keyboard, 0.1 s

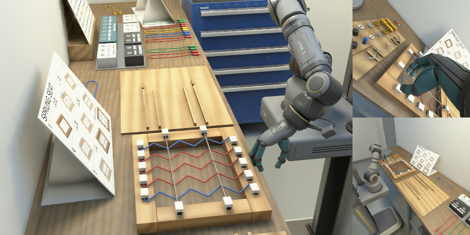R 208 600 785, -3 100 -2, -99 -3 -11, 30, tips 12 18 104, 21 60 105, 5 61 105. Base. Camera 743, -1 51 86, 100 2 0

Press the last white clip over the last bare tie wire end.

> d8 r2 w2 x1
